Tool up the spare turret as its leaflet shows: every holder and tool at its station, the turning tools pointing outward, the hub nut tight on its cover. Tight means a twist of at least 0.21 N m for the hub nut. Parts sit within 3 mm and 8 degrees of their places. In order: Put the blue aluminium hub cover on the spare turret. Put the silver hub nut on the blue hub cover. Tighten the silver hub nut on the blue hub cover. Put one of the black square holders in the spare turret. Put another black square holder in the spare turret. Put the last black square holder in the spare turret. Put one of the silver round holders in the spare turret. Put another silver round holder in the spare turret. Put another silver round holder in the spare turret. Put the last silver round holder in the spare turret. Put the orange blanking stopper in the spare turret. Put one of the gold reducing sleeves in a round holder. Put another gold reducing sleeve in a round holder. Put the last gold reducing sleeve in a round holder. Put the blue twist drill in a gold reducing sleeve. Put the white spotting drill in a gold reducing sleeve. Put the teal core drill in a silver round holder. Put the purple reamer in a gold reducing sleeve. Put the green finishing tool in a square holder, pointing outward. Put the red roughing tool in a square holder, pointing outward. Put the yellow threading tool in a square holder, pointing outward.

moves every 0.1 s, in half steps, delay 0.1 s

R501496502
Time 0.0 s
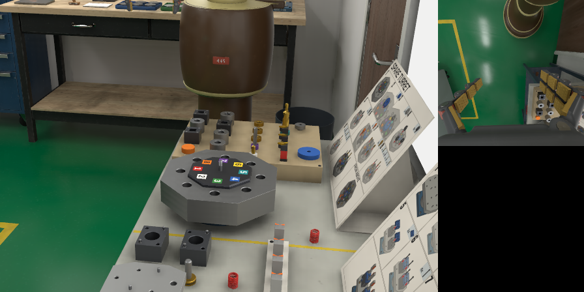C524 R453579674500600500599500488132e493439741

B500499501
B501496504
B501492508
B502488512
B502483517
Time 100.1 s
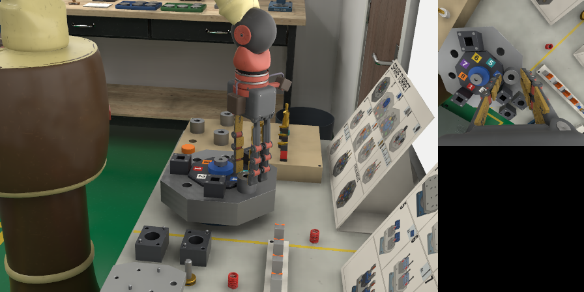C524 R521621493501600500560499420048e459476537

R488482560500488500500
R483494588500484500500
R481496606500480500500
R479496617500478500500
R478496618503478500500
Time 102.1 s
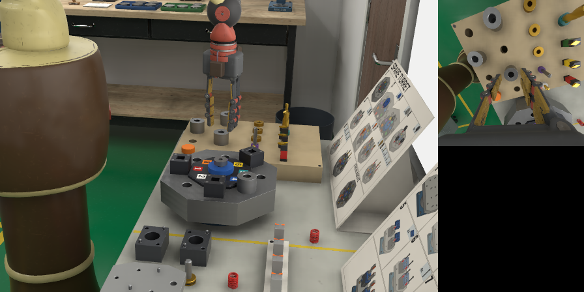C524 R509628573500600500592500461048e459466578

R497504500
R497512500
R497522500
R500526500
R500522500
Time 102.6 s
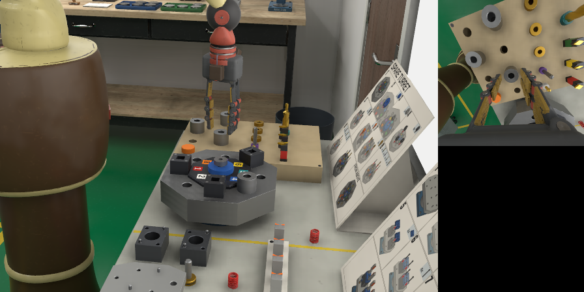C524 R508631573501600500592500461048e461469578

R498516501499500498481
R497508500
hold
hold
hold
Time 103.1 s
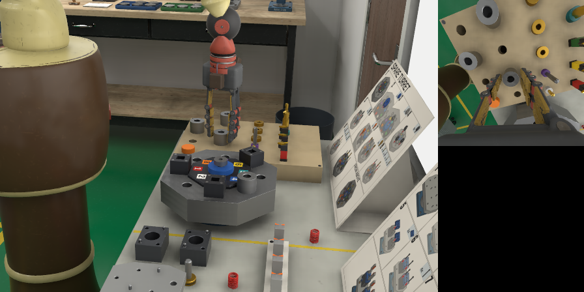C524 R509636572501600500592499461046e463472577

R498498501
hold
hold
hold
R498482501
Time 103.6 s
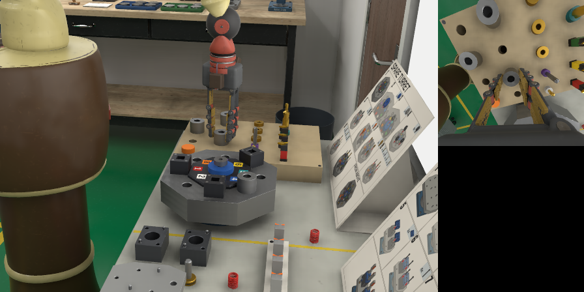C524 R509636572501600500592499461039e463472577

R498462501
R498434501
R497414500
R495402493
R491404484
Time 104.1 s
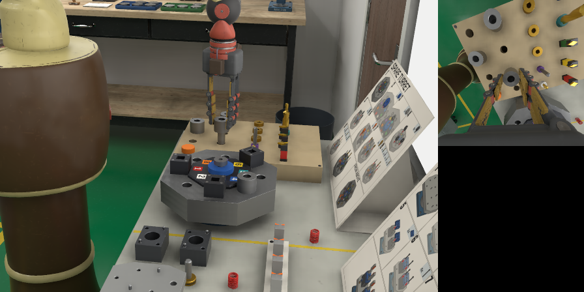C524 R509624573501600500592499461039e456464578

R489414459
R483434434
R476460402
R469484380
R466494368
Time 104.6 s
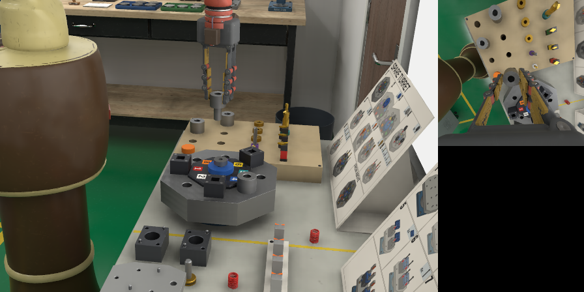C524 R505606559501600500592499461039e443452573

R466496365
R465496366
R465496366
R464494369
R466496375
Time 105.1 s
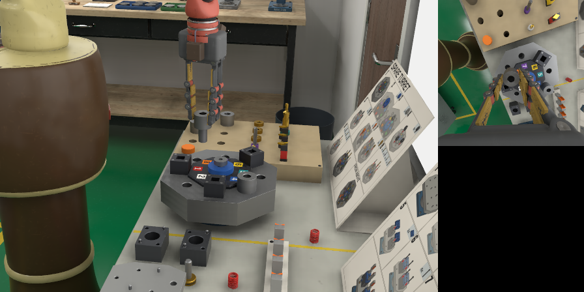C524 R496606523501600501592499461039e440454555

R471504396
R479514417
R486526449
R493536476
R495532493
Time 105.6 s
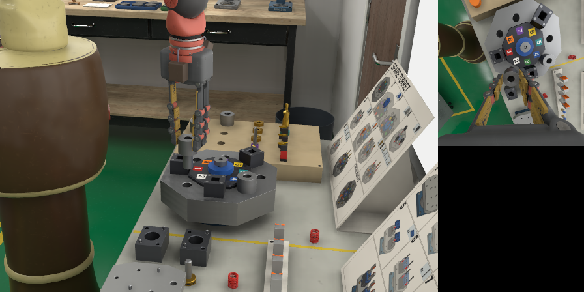C524 R490610498501600501592499461039e439459542

R497522500
R498508501
R497500502
hold
hold
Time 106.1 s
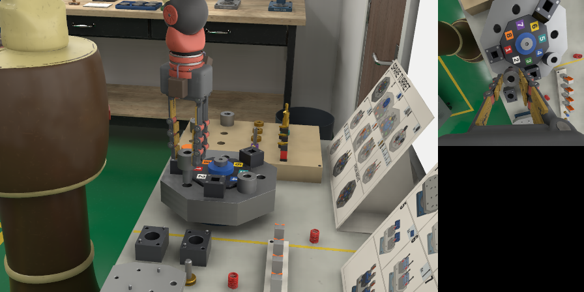C524 R490616497501600500592499461039e442463539

R498498501
R498504501
R498510501
R498510501
R497506502
